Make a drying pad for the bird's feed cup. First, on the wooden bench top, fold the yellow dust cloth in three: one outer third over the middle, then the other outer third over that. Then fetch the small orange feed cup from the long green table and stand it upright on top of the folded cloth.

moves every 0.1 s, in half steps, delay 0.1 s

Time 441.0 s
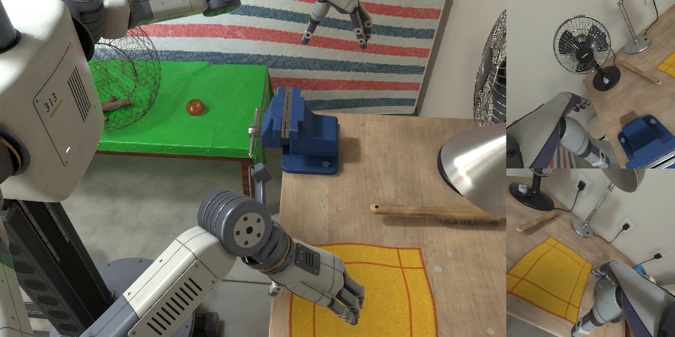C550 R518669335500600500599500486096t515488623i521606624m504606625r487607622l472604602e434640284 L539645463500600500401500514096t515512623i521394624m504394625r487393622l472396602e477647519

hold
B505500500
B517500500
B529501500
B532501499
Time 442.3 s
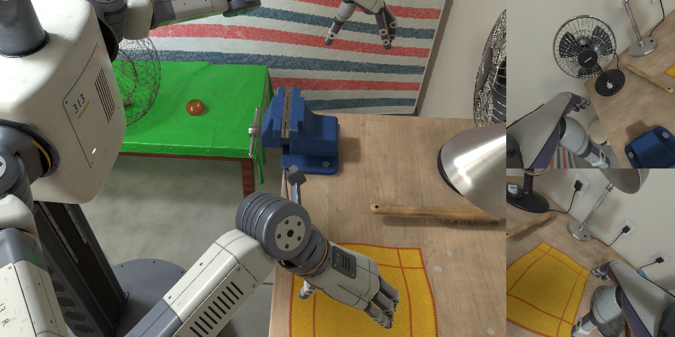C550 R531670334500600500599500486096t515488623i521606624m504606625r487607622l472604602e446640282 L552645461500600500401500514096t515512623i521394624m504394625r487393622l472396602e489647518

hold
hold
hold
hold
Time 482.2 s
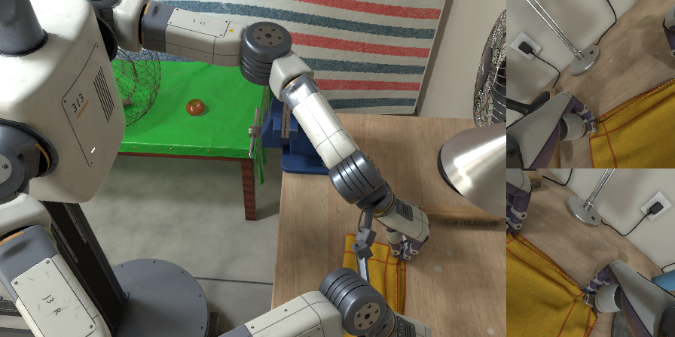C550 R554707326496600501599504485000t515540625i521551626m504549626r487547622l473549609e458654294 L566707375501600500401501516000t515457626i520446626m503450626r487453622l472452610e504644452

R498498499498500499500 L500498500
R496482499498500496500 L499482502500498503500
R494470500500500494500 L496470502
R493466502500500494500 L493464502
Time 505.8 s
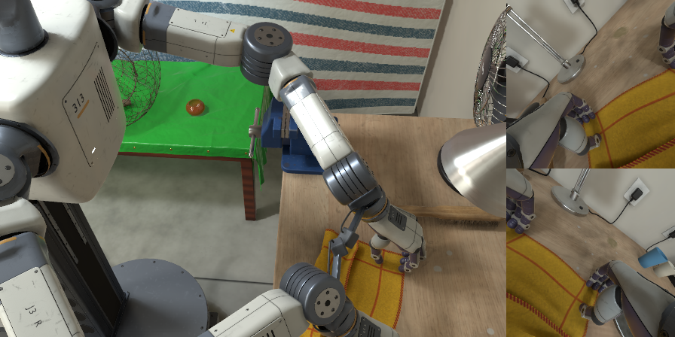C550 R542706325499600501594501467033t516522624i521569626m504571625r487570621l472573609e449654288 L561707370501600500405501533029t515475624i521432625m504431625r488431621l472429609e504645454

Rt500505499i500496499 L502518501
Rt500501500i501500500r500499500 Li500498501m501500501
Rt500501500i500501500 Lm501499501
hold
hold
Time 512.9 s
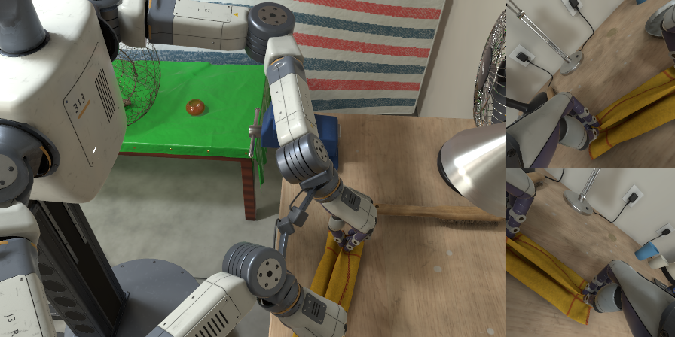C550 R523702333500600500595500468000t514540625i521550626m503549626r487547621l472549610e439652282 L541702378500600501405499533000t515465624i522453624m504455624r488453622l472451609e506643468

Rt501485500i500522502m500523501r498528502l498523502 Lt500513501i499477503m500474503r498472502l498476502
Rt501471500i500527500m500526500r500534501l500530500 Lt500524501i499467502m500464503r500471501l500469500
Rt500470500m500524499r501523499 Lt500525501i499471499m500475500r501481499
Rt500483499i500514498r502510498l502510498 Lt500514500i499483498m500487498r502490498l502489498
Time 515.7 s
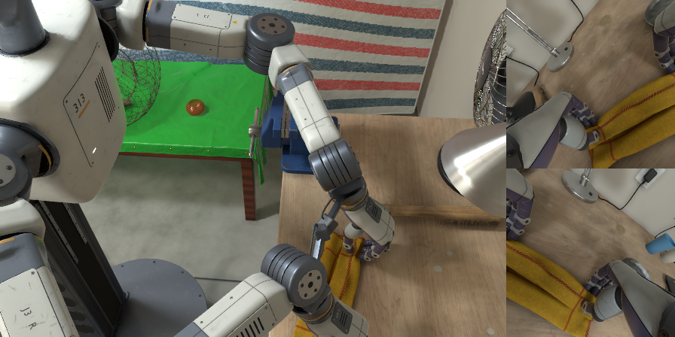C550 R528705332484599506592517464016t515529624i521560626m504559625r488558622l472561609e447653286 L546705375484598506408483535011t515468625i521443626m504440626r487440622l472435609e506644460

Rt500505500l500499500 Lt500491497i500507498m500503499r500508500l500511500
Rt500505500 Lt501484494i500511496m500505498r500508500l500510500
R500504500t500503499i500497499m500498499r500494500l500494500 L499502502t501488495i500509497r500507500
R500508500t501511497i500493498m500496499r500493500l500493500 L497506500500502500500t501492497i499507498m500502499
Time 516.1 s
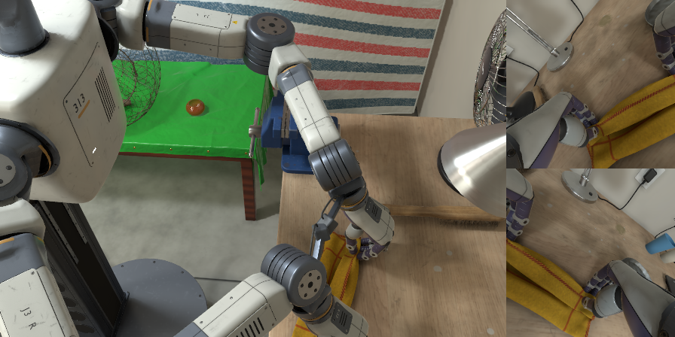C550 R528705332484599506592517464005t515536624i521555626m504556625r488556622l473558609e447653286 L546705375484598506408483535000t515461624i521446625m504445625r487449622l472448610e506644460

R500512500t501516494i499490496m500494498 L497512500t500494498i499506498
R500510500500498500500t501513495i499492497r500497499 Lt500496499i499505499m501500500l500501500
R500508500t501509497i500494498m500498500l500498500 L499508502t500497499i500504499
R498508499t500505498i500495499r500499500 Lt500498500
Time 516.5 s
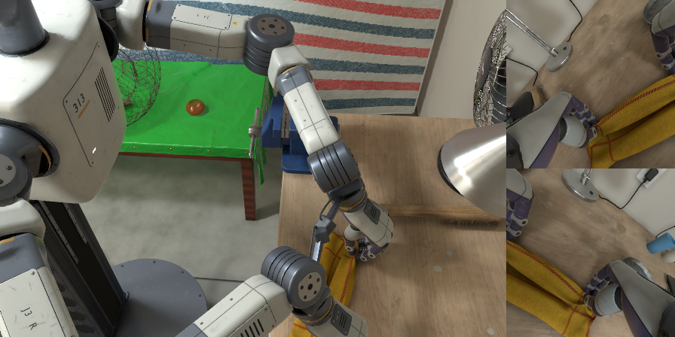C550 R528707332484599506592517465000t515540623i520553625m504552624r488549622l473551609e447653286 L546707376484599506408483535001t515462624i521447626m504445625r487452622l472449610e505645461

Rt500503499i500496499m501500500r500499500 Li500503499
R499508502500500503500t500503499i500497499l500499500 Lt501498499m499500500
Rt500502499r500499500 Lt501498499
Rt500501500i500499500m500500501
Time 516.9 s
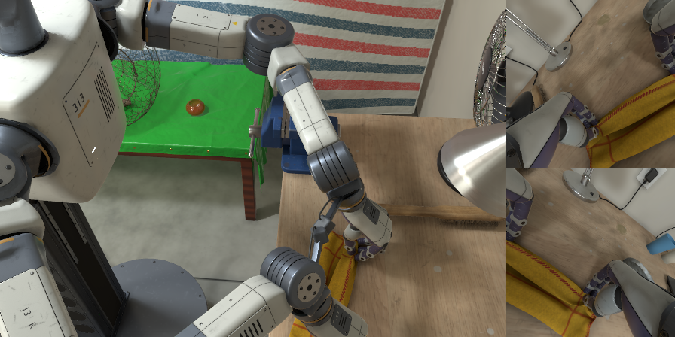C550 R528707332484599506592517465000t516539624i521552625m505552624r488548622l472550609e447653286 L545707376484599506408483535002t515463624i521447626m504445625r487452622l472450610e505645461

hold
Rt500501500m499500500 Lt500498500
R498508499500500500500t500501500m499501500
R497506500497500495500t500496501i500506501m499507501r499506501l498506501 L500502500495500493500t500504501i500496501m500494502r499494501l498494501
R496504502493500486500t500483501i501521502m500516501r498522502l498517503 L499500502492500485500t500517501i500481502m500483502r499478502l497480503
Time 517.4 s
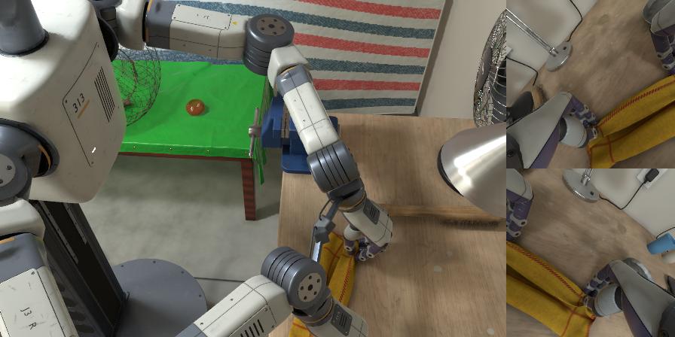C550 R528707332486599506592515465001t515537624i521551625m504553625r487549622l472551610e447653286 L545707376485599505408484536003t514464625i521448626m504444625r487450622l471448610e505645461

R496502502493500483500t500473500i500528501m500526501r499533501l499533501 L499500502492500482500t501527500i500473501m500472500r499469501l499471501
R497504500493500486500t500474500i500531501m500527500r500529499 L499502502496500486500t501524499i500471499m500478499r501473499l501474499
R498506499497500492500t500483499i500526498m501519499r502517498l501517498 L500504500498500493500t500514499i500475497m500486499r502486498l502484498
Rt500494500i500519498m501513499r501508498l502509498 L501504498498500496500i500481497r501491498l502490498
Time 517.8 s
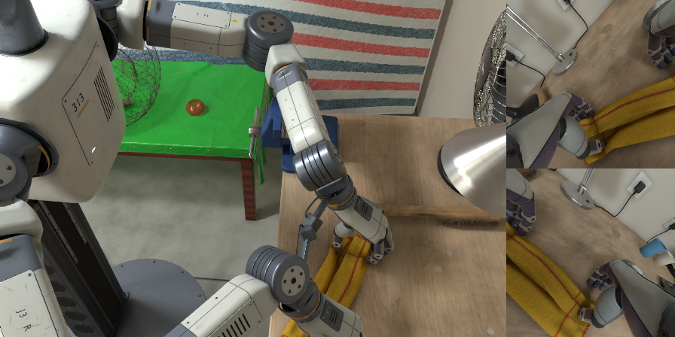C550 R528707332495600501593505465059t515508625i521583626m504583625r487584622l470583611e444654285 L545707376495600502407495536059t515491625i521417625m504416625r487418622l471416611e506646465

Ri500513498m500508499
Ri500503500 Li500501501
Ri500495501 Li500506502m501498500r500499500
Ri500492501 Li500507501
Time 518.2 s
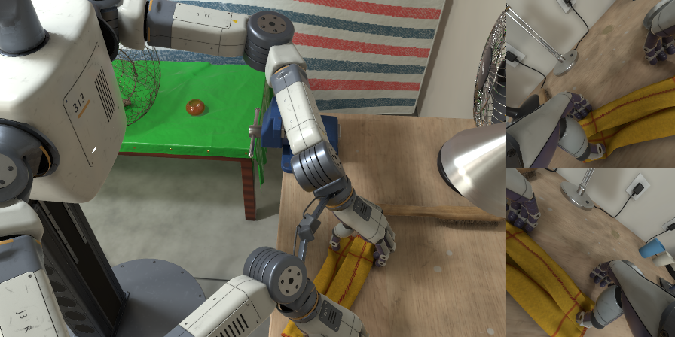C550 R528707332496600501593504465069t515507625i521592625m504589624r487587621l472588610e444654285 L545707376496600501407496536066t515493624i521410625m504414625r488413621l472411609e506646465

Rt500500499m500501501
Ri500494501 Lm500499500
Rm500499501
Ri500496500m500498501
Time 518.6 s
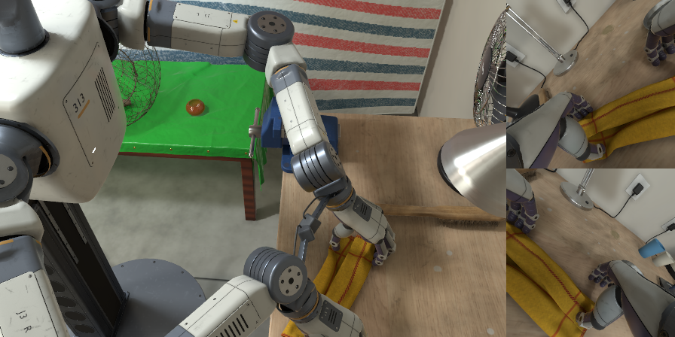C550 R528707332496600501593504464066t515507624i521587626m504590625r487587621l472588610e444654285 L545707376496600501407496536064t515493624i521414625m504413625r488413621l472411609e506646465

R500504500498500499500
R501500498498502493500i500498500m500497501
R505500497497502492500i500501500
R515500492498500493500i500502500m500498500
R526502488500496497500t500501501i500502500
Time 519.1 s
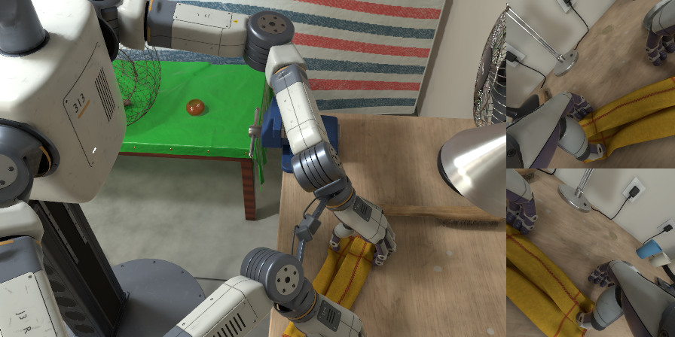C550 R529707332500600499593499464064t515507624i521584625m504587626r487587621l472588610e443654285 L545707376496600501407496536064t515493624i521414625m504413625r488413621l472411609e506646465

R533504486 Lm500501500
R536504486500496500500
R536504486
R530504486500498500500t500504500
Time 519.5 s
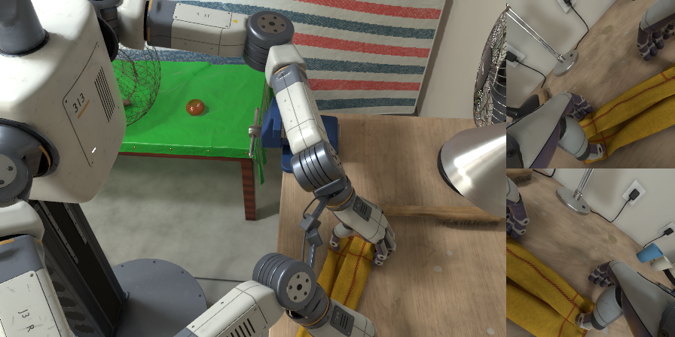C550 R535707329501600500594499466066t515505625i521586625m504586626r487587621l472588610e446654286 L545707376496600501407496536064t515493624i521414625m504414625r488413621l472411609e506646465

R518504492
Rt500504500l500501500
Rt500504500
hold
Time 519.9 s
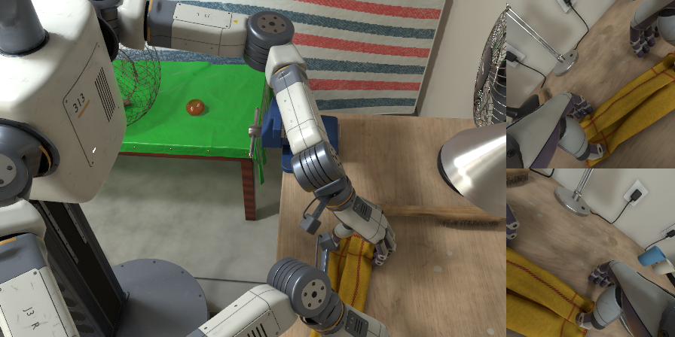C550 R539707328500600500594500467064t515507624i521586625m504586626r487587621l472588610e447654287 L545707376496600501407496536064t515493624i521414625m504414625r488413621l472411609e506646465

R500502500
R500490500500498503500 L501488498502498501500
R500472500502498507500t500503500 L501474498502498504500
R490462502504498514500t500501500 L498462499503496505500
R478462507507500519500t500498500 L495464503503496508500
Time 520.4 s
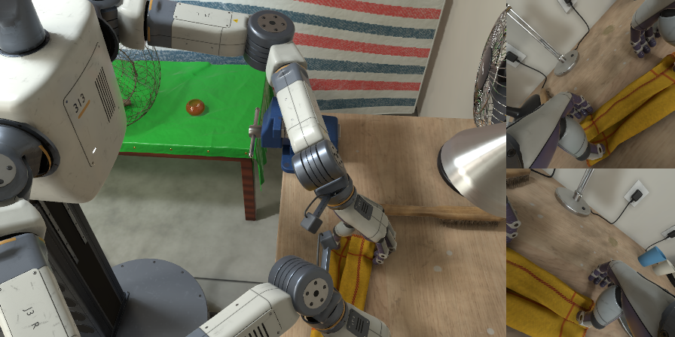C550 R539704328498600501595502467062t515509624i521586625m504586626r487587621l472588610e448653287 L545704375495600502407495535064t515493624i521414625m504414625r488413621l472411609e506645465

R465470512506500521500 L486468504505496515500
R458478514507500519500 L482474506509498521500
R460484513506500518500 L482480506509498521500
R464488508507500517500 L485486505506498518500
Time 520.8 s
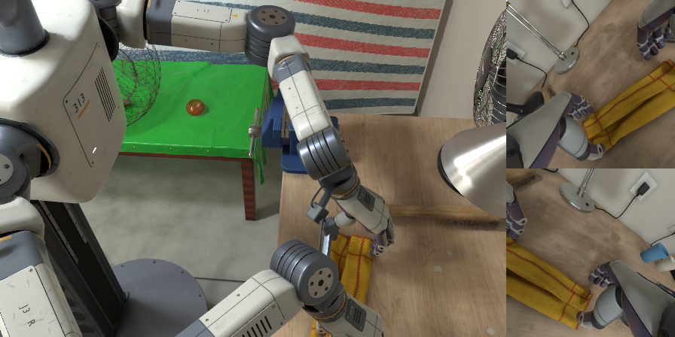C550 R532698330485599505593515468063t515508624i521586625m504586626r487587621l472588610e448650286 L543698376486599505407485533064t515493624i521414625m504414625r488413621l472411609e506641463

R476494506504500511500 L490492502504498511500
R489498504
L500500500502500501500
L500500500
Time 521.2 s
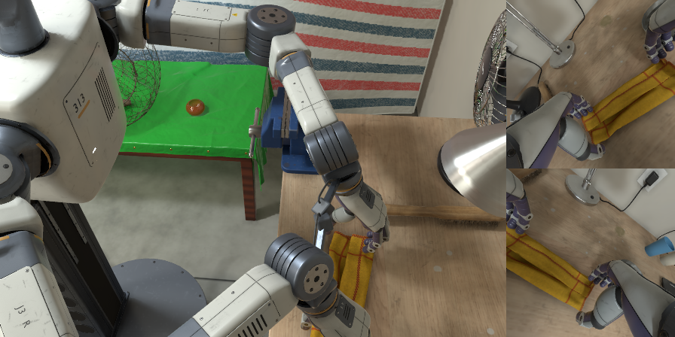C550 R526696331478597507592523468063t515508624i521586625m504586626r487587621l472588610e448649285 L540696377477597508408476531064t515493624i521414625m504414625r488413621l472411609e506640462

hold
R500502503500498500500 L500502503500498500500
R497506513502492501500 L501510514500494500500
R496512517502488501500 L501516520498490499500
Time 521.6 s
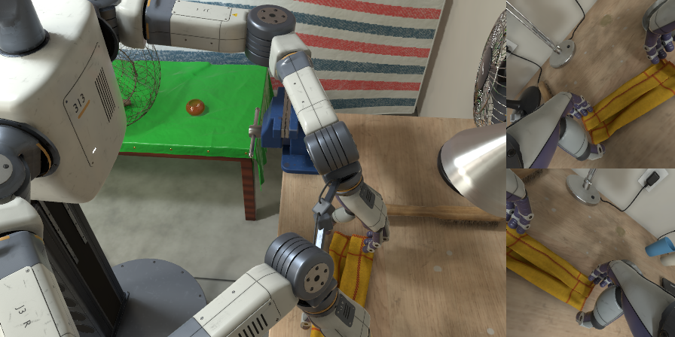C550 R526697332477597507592524470063t515508624i521586625m504586626r487587621l472588610e448649285 L540697378477597508408475529064t515493624i521414625m504414625r488413621l472411609e506640462

R494518513 L500522516
R495522506 L498522506
R496520502 L494522500
R494516500 L494516500e500504500
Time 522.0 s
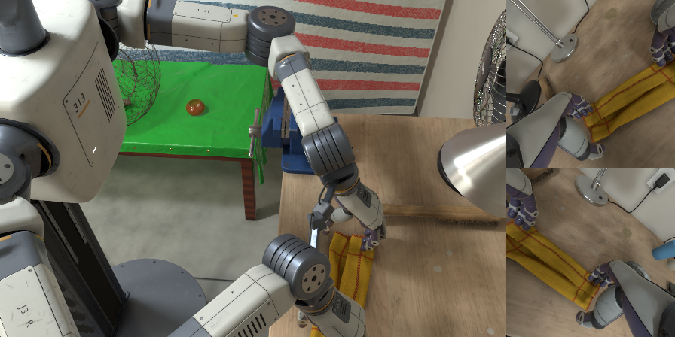C550 R525701334477597507593524474063t515508624i521586625m504586626r487587621l472588610e448650286 L540701380477597506407476527064t515493624i521414625m504414625r488413621l472411609e506643464

R493512502 L492512503e502498501
R487508502 L488508505
R482504506 L482504506
R476502506 L476502506
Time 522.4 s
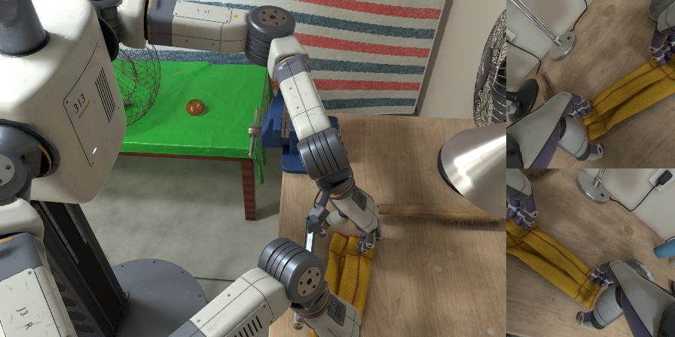C550 R523702335477597507593524474063t515508624i521586625m504586626r487587621l472588610e446651285 L538703381477597506407476527064t515493624i521414625m504414625r488413621l472411609e506643466

R474500509 L474500506
R476500506 L475500507
R486500504
hold
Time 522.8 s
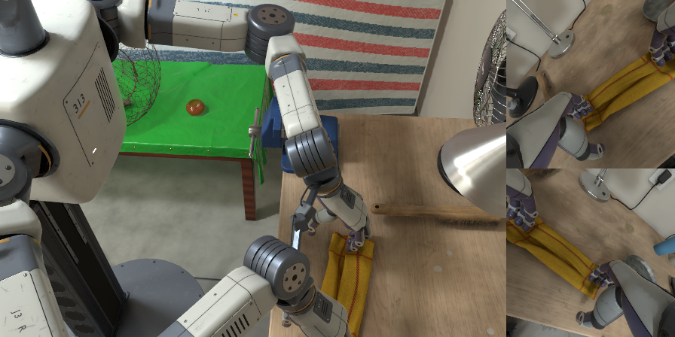C550 R519703336477597507593524474063t515508624i521586625m504586626r487587621l472588610e444651284 L533703382477597506407476527064t515493624i521414625m504414625r488413621l472411609e506643468

hold
hold
hold
R503488500498500487500t500490500i500510500m500509500r500509500l500508497 L503490500496500489500t500509500i500490500m500490500r500491500l500492497
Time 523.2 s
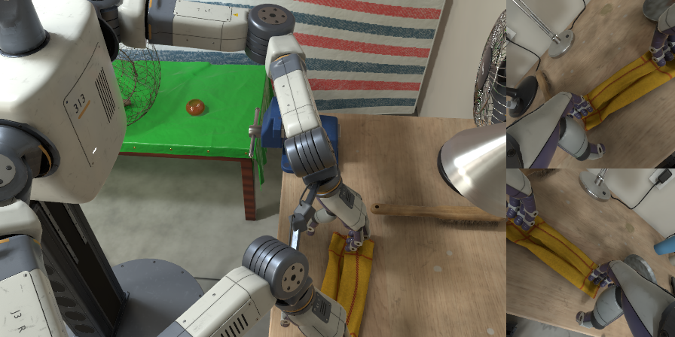C550 R518703336477597507593524474063t515508624i521586625m504586626r487587621l472588610e444651284 L533703382477597506407476527064t515493624i521414625m504414625r488413621l472411609e506643468

R507480498498502475500t500480499i500520499m500520500r500516501l500516493 L508482499490500478500t500519498i500483500m500480500r500481500l500484493
R512488495500502466500 L514486499482498471500m500482500
R515500492503502466500r500508500l500508496 L518500500481498473500i500492499r500490500
R512506495501500477500r500505499 L514506499486500483500i500496499r500497500
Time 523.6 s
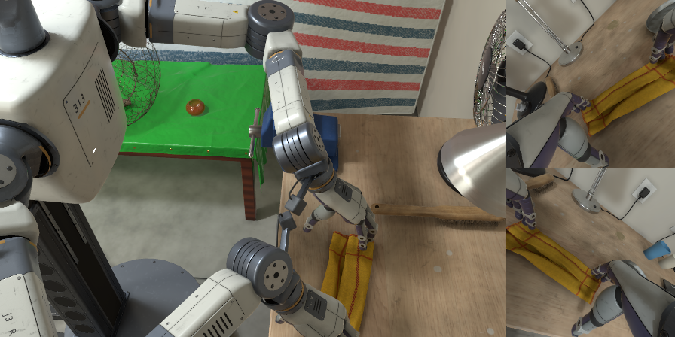C550 R521701335497600507596505473096t515489623i521606624m504606626r487603622l472604603e438651281 L536700381494600497404495527096t515511623i521396625m504394625r487394622l472397603e506644473

R507504498501500490500
L501502498
hold
hold
hold
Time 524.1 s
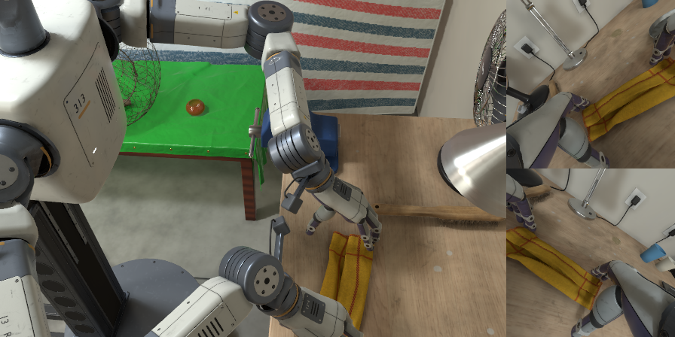C550 R523701335501600507596501473096t515488623i521605624m504606626r487606621l472604602e437651281 L537701381497600494404499528096t515512623i521394624m504394625r487393622l472397603e506645474

hold
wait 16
R497510500 L494512500
R494524500 L489526504
R494530500 L489532504498500499500
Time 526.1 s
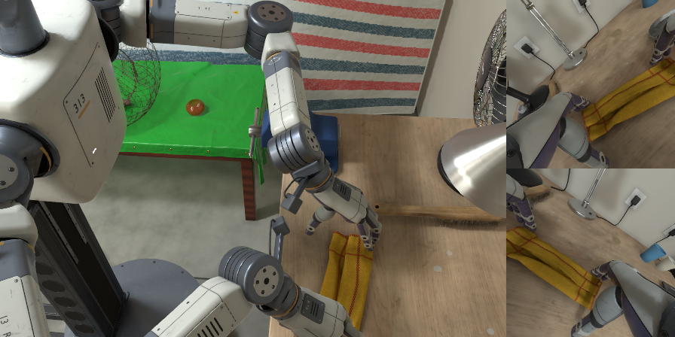C550 R522701335501600507596501473096t515488623i521605624m504606626r487606621l472604602e437651281 L537702381497600494404499528096t515512623i521394624m504394625r487393622l472397603e506645474

R497528500 L493526502
R500520500 L497522500
R500518500 L500518500
R498516499 L500516500
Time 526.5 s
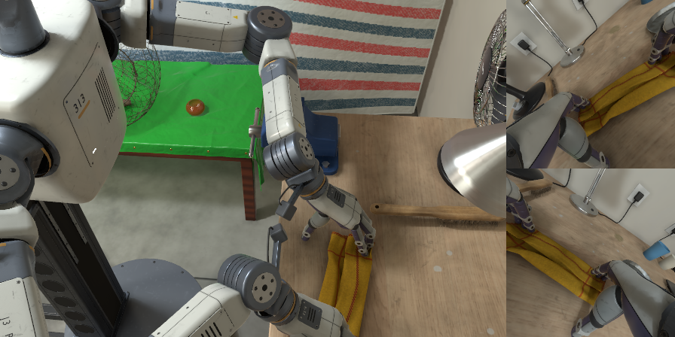C550 R522706335502600507596500473096t515488623i521605624m504606625r487606621l472604602e436653281 L536707381498600493404500528096t515512623i521394624m504393625r487393622l472397603e505649475

R500512500
L503512500502500504500
Lm500501501
R501510498
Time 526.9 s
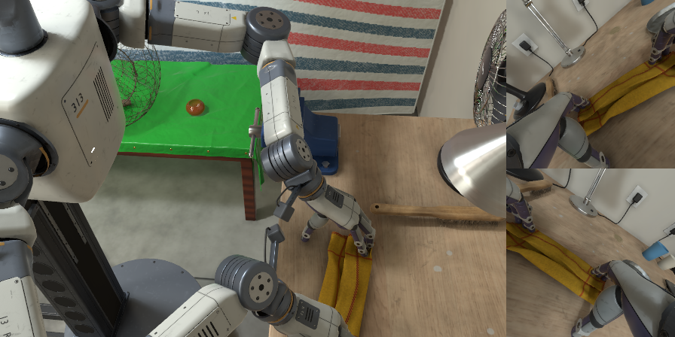C550 R522707335503600506596499473096t515488623i521605624m504607625r487606621l472604602e436653281 L535707381499600493404501528096t515512623i521394624m504393625r487393622l472397603e505649475

Rm500498501
hold
Lm499501501
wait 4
Rm501497501 Lm500501502
hold
hold
Lm500501501
hold
hold
Li500498499
Rm500497502 Li501504501
Li502509503
Li504509503
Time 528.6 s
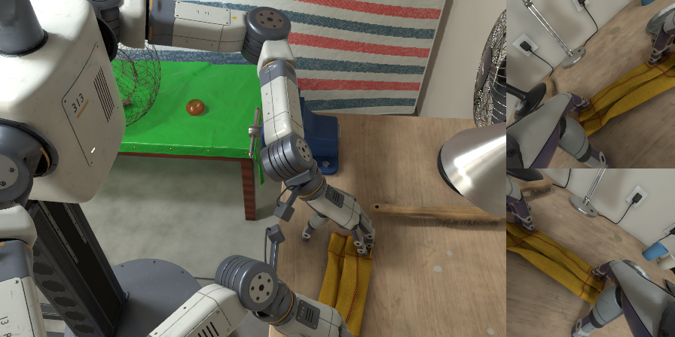C550 R522707335503600506596499472096t515488623i521605624m504607625r487606621l472604602e436653281 L535707381500600493404502528096t515512623i521397625m504394626r487393622l472397603e505649475

Rm500497501 Li503510502
Li501510502
Li500510502
Li500510501
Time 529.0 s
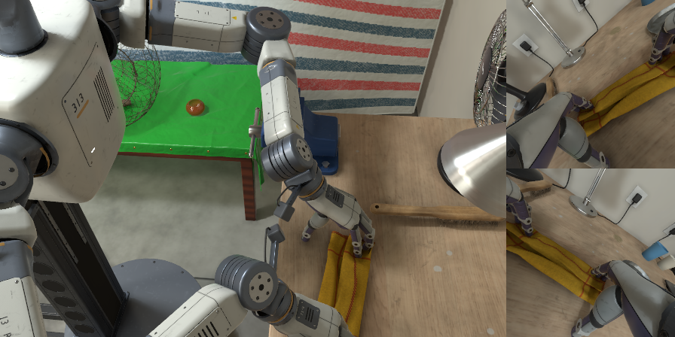C550 R522707335503600506596499472096t515488623i521605624m504606626r487606621l472604602e436653281 L536707381500600493404502528096t515512623i525406628m504394626r487393622l472397603e505649475

Li500510501
Li500509501
Li499509501
Li499509501
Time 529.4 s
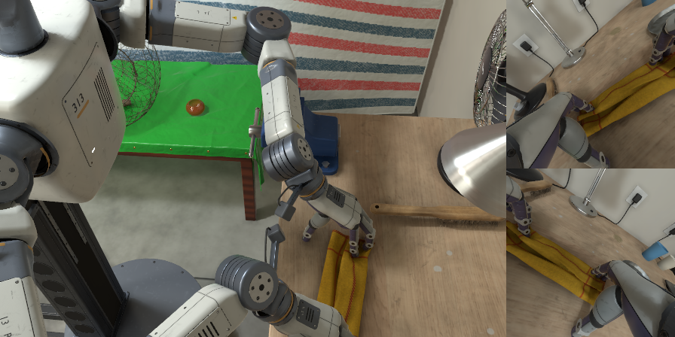C550 R522707335503600506596499473096t515488623i521605624m504606626r487606621l472604602e436653281 L536707381500600492404502527091t515512623i524415629m505396627r487393622l472397603e505649475

Li499510501
Rm500497500
R500502500 L499506502i496476493m499497498
R501486498 L499492502i496470492m499496498
R504470498 L502474501i496470490
R504456498m500500501 L503458500i499486495m500499500
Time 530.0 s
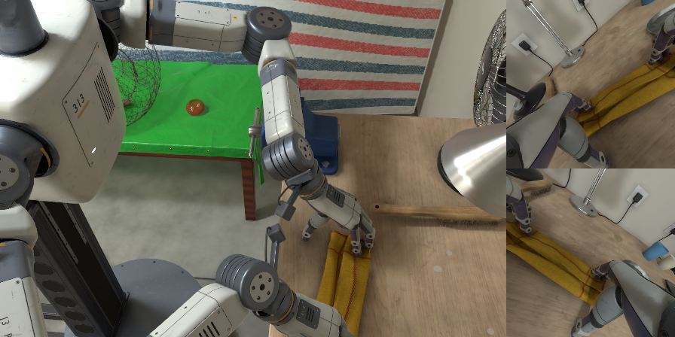C550 R522705335502600507596500473096t515488623i521605624m504604625r487606621l472604602e436652281 L536706381498600493404500528096t515512623i520394624m504393625r487393622l472397603e505648475

R500462500m500502500 L501462498i501501500m500501500
R499480502m500502500 L500480500i502507503
hold
hold
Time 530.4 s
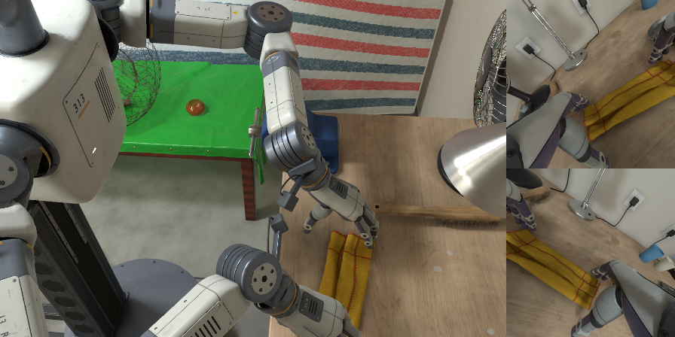C550 R522699335501600507596501473096t515488623i521605624m504605626r487606621l472604602e437651280 L536700381497600493404499528096t515512623i521392623m504394625r487393622l472397603e505646475

hold
hold
hold
hold
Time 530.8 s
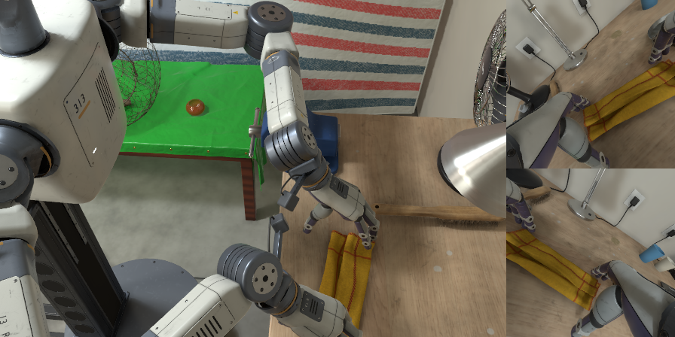C550 R522699335501600507596501473096t515488623i521605624m504606626r487606621l472604602e437651280 L536700381497600494404499528096t515512623i521394624m504394625r487393622l472397603e505646475

hold
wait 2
R513498501497490503500t500510501i500495501m500496499r500494500l500497502 L511500494502510501500t500488502i500510502m500506501r500505500l500504502
R527498499498480506500 L520498486506520502500
R534498500496476507500t500508501i500496501m500496500r500494500l500497502 L529498482507524504500t500490501m500505500r500504500l500504502
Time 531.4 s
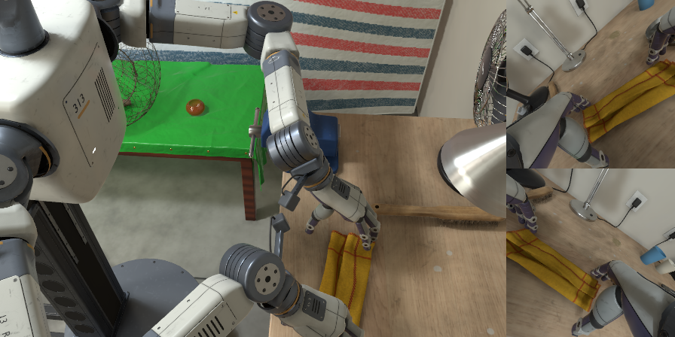C550 R524699335499600506598502479089t515496624i521598626m504602625r487601621l472602604e438650281 L538700380496600495406498534088t515503624i521402626m504398626r487397622l473402605e506645474

R534502500496476507500t500506500i500501499m500494500r500494500l500496502 L530498481507526504500t500494501i500504500m500504500r500504500l500505502e504482480
R534500500496476507500t500506500r500494500 L527498481505526504500t500495500m500504500r500504500l500505502
R534498500498474506500t500505500i500504498m500495500r500494500l500497501 L526496483506526502500t500495500i500503500m500505500r500504500l500506502
R533498502498474506500t500506500i500504498m500495500r500494500 L526498483506526502500i500503500m500504500r500504500l499505501
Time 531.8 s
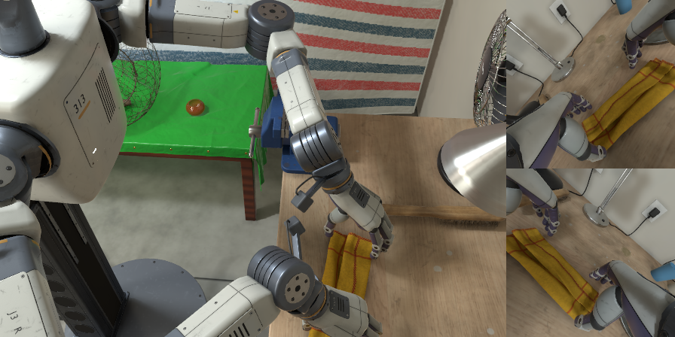C550 R531699335493600503600508496078t515503624i521595627m504596625r487594621l472598606e444650283 L543699377493600501414493550075t515495625i521406626m504404626r488402622l473411609e506642470

R531498501496476505500t500506500m500495500r500494500l500499501 L527498481507526504500t500496500i500503500m500505500r500505500l499503500
R531500501495476506500t500505500i501509498m500495500r500494500l500490503 L529498482507524504500t500496500i500503500m500505500r500504500l499500499
R530498499498478506500t500505500m500495500r500494500l500486503 L524498484505522504500t500496500i500503500m500505500r500505500l499497498
R518500500499486504500t500504500m500495500r500494500 L515498492502514501500t500497500i500503500m500505500r500505500l499497498
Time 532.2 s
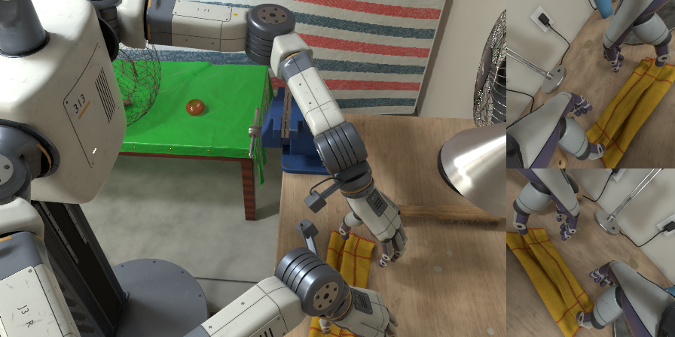C550 R536699335489599499599511511071t515509624i521599626m504590625r487587621l472590608e448649286 L548699374491599507422489562067t515492625i521410626m504409625r488407622l473418611e506642465

Rt500504500m500495500r500495500l500493501 L505500497500506500500t500496500i500503500m500505500r500505500l499496498
Rt500503500i500502499m500495500r500495500l500494500 Li500503500m500505500r500505500l499492498
Rt500503500m500495500r500495500l500494500 Lt500497500i500503500m500505500r500505500
R500500500t500503500m500495500r500495500l500495500 Lt500497500i500503500m500505500r500505500
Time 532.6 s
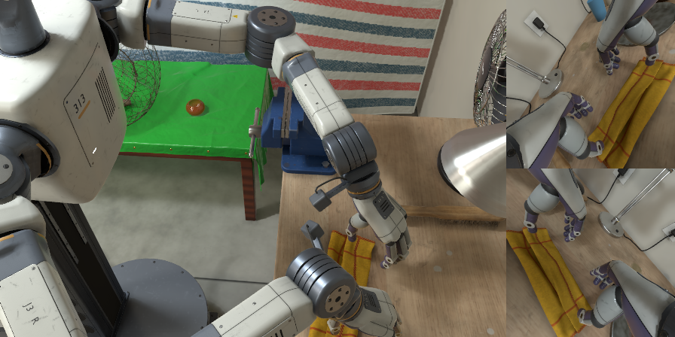C550 R538699335488599498598513515063t515514624i521600626m504583625r487579621l472578609e450649287 L549699373491599508425488566057t515487624i521414626m504416626r488415622l472412610e506642463

Rt500503500m500495500r500495500l500494500 Lt500497500i500504500m500505500r500505500
Rt500503500m500495500r500495500l501494500 Lt500497500i500504500m500505500r500505500
Rt500503500m500495500r500496500l501495500 Lt500497500i500504500m500505500r500505500
Rt500498500m500495500r500496500l500495500 Lt500497500i500504500m500505500r500505500
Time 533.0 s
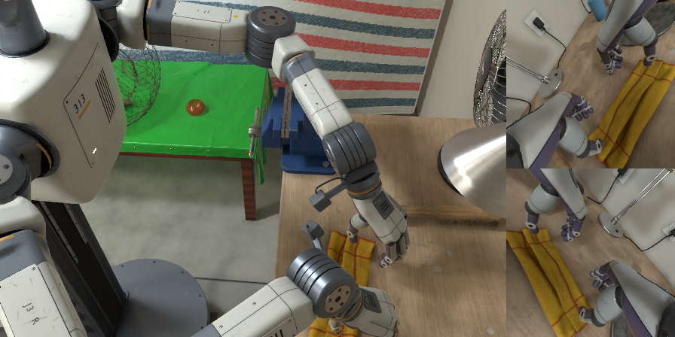C550 R538699335488599498598513515056t515517624i521599626m504577625r487573621l473571609e450649287 L549699373491599508425488565048t515484625i521419626m504423626r488421622l472410609e506642463

Rm500495500r500496500l500495500 Lt500497500i500505500m500505500r500505500
Rt500497500m500495500r500496500l500495500 Lt500497500i500505500m500505500r500505500
Rm500495500r500496500l500495500 Lt500497500i500506500m500506500r500505500
Rm500495500r500496500l500495500 Lt500496500i500506500m500506500r500505500
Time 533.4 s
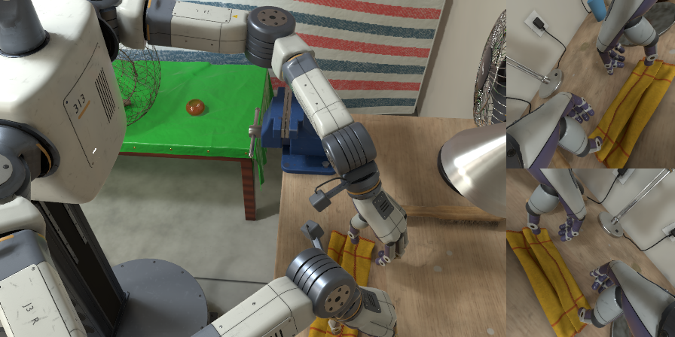C550 R538699335488599498598512515056t515515624i521599626m504571625r487569621l472565609e450649287 L549699373491599508425488565039t515481625i521424626m504428626r488427622l472410609e506642463

Rm500495500r500496500l500495500 Lt500496500i500506500m500506500r500505500
Rm500495500r500496500l500495500 Lt500496500i500506500m500506500r500505500
Rm500495500r500496500l500495500 Lt500496500i500507500m500506500r500505500
Rm500495500r500496500l500495500 Lt500496500i500507500m500506500r500505500
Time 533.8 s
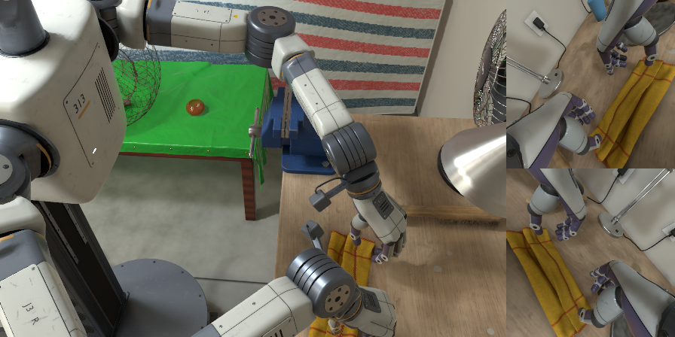C550 R538699335488599498598512515052t515514624i521599626m504564625r487563621l472558609e450649287 L549699373491599508425488565025t515475625i521433626m504437626r488434622l472410609e506642463

Rm500495500r500496500l500495500 Lt500495500i500507500m500506500r500505500
Rm500495500r500496500 Lt500495500i500507500m500506500r500505500
Rm500495500r500496500 Lt500495500i500507500m500506500r500505500
Rm500495500r500496500 Lt500496500i500507500m500506500r500505500
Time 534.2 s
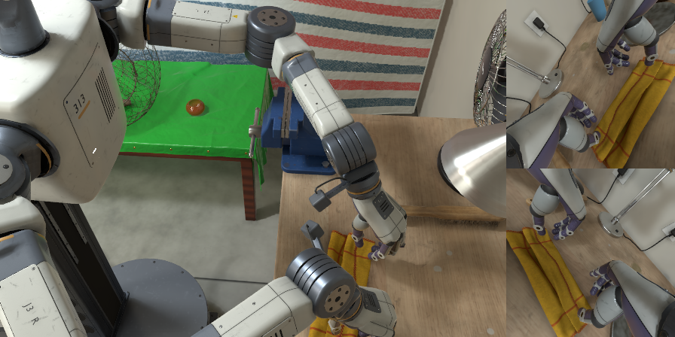C550 R538699335488599498598512515049t515514624i521599626m504557625r487558621l472553609e450649287 L549699373491599508425488565011t515470625i521442626m504445626r488440622l472410609e506642463

Rm500495500r500496500 Lt500495499i500507499m500505499r500506500
Rm500495500r500496500 Lt500495500r500506500
Rt500507500i500502500m500500499r500518500l499517501 Lt500496500r500506500
Rt501515499i500498501m500499499l500522500 Lt500497500i500501500
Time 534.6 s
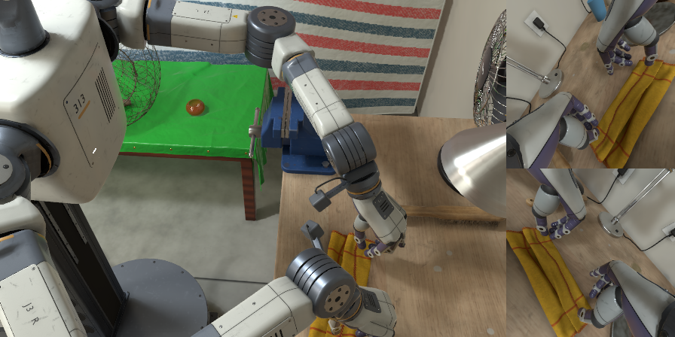C550 R538699335488599498598512515046t515514624i521600626m504552625r487555621l472554609e450649287 L549699373491599508425488565000t515465624i521449625m504450625r488447622l472410609e506642463

Rt500508500i500499499m500498500r500495500l501496499 Lt500496500
Rt500506500i500499499r500495500l501491499 Lt500496500
Rt499504501i500502499r501494499 Lt500496500
Rr501493499l501494500 Lt500499499
